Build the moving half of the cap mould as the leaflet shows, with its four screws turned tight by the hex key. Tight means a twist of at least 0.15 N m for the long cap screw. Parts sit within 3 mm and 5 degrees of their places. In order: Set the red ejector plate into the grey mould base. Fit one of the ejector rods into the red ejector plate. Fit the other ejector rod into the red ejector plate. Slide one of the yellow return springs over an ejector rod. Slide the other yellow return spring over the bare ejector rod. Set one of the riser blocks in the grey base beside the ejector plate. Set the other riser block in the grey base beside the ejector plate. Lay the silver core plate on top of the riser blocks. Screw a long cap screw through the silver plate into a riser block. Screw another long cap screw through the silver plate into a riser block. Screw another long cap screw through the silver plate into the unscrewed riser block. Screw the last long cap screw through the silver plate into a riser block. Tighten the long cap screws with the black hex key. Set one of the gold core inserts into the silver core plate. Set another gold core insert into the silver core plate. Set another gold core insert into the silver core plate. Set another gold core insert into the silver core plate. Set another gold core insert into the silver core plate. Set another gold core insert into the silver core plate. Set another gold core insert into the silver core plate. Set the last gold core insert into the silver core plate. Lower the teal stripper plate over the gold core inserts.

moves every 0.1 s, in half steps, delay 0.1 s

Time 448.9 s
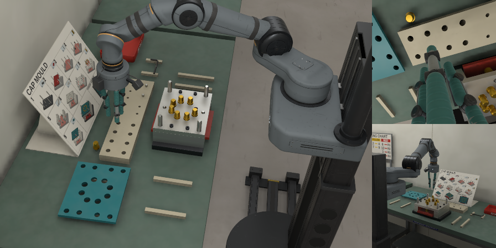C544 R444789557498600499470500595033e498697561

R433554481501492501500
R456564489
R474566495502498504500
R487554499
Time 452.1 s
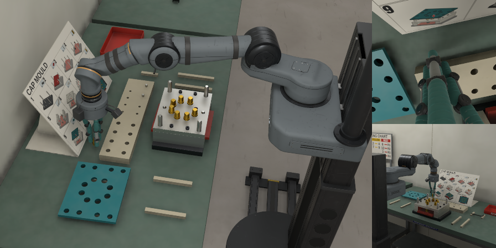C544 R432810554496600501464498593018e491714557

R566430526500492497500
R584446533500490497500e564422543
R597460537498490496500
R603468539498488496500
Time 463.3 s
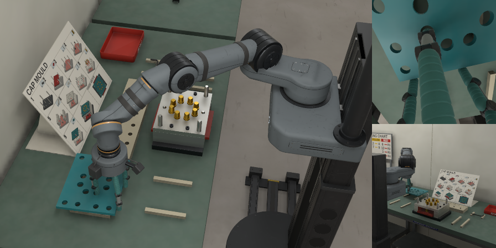C544 R453807491500600499463501593088e499711519

R500422500
R500418500
R499420501e506462505
R500430500e509472503
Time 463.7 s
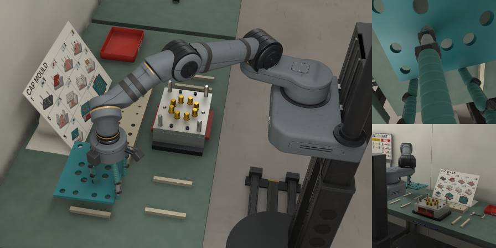C544 R453791491500600500463500593088e501701520

R500448500e506476500
R501468499e506482497
R499482501e506488497
Re504492496
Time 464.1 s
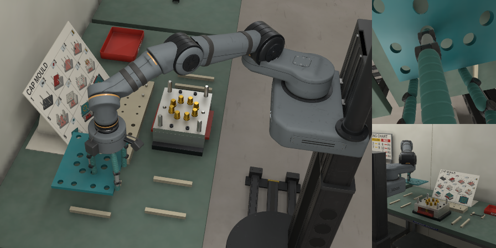C544 R453784491500600500463500593088e502698521

hold
hold
R503494500
R501492499503500506500
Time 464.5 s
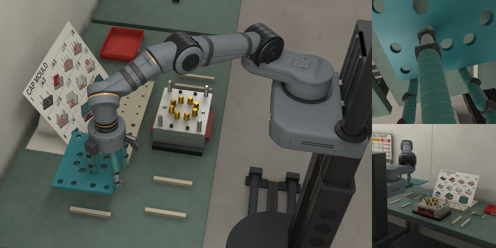C544 R453784491500600500463500593088e502698521

B500505500
B500517500
R499494499 B500533500
B500545500
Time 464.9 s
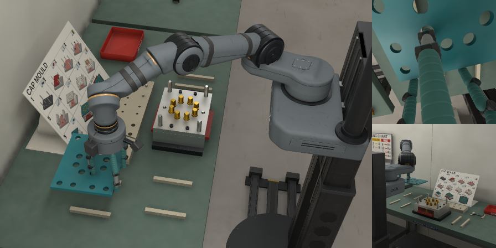C544 R452784486500600499463501593088e501697515

B500548500
B500541500
B500527500
hold
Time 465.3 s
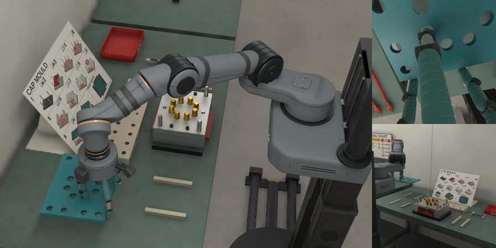C544 R449784466500600501463499593088e498698496

hold
hold
hold
hold
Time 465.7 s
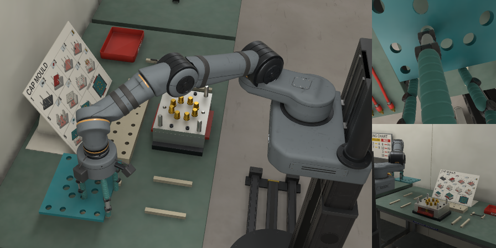C544 R449784468500600499463501593088e498698498

hold
hold
hold
hold
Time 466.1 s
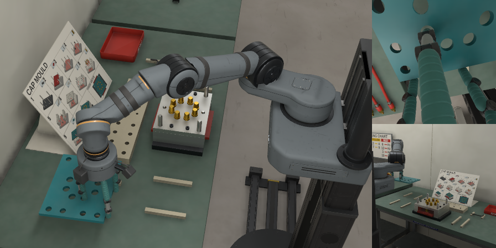C544 R449784467500600500463500593088e498698497

hold
R504490504
R510486512503500503500
R522486532
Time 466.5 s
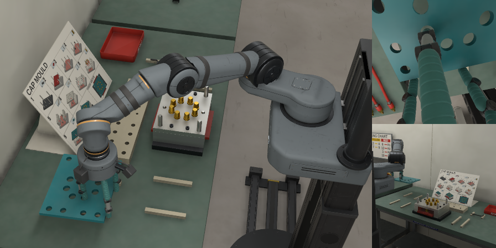C544 R450784468500600500463500593088e499697498

R535490550
R546492568e536478558
R552492573e543476562
R555494576503502503500e543468560
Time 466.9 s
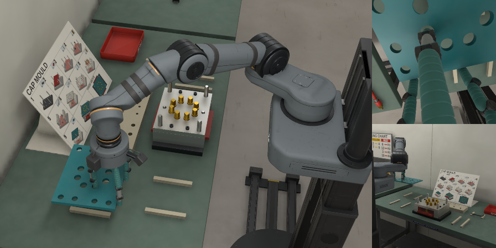C544 R458783481500600499463501593088e507692510

R555498576e544466555
R553496575e544468552
R553494575e545468551
R555492576e545468551
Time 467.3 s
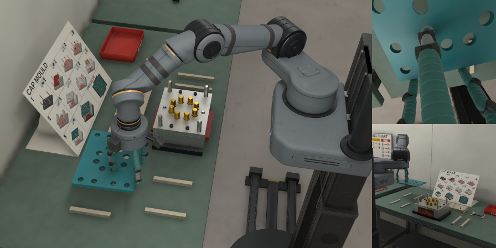C544 R470784497500600499463501593088e517685522

R553488578
R553490578506502503500
R552492576
R553494578
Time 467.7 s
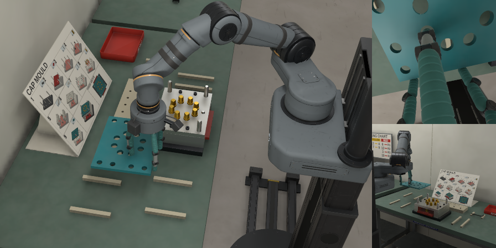C544 R482784513499600499464500593088e528678532

R552494576
R552494576
R552494576
R553494575e542484545
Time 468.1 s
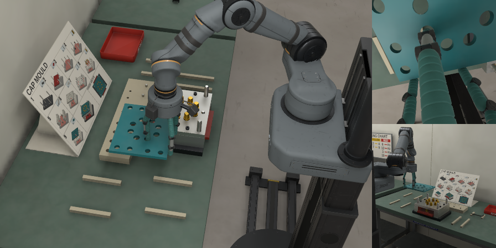C544 R494784529499600499464500593088e537672542

R555494576e544486544
R553494578e542484543
R550492578504502504500e539482537
R552492576e538484533
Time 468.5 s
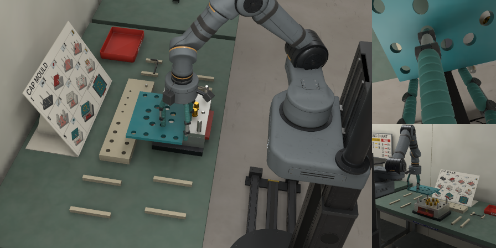C544 R505784546499600499464500593088e547669551

R553492575e535484533
R555496576e531484534
R550496575
R546494571
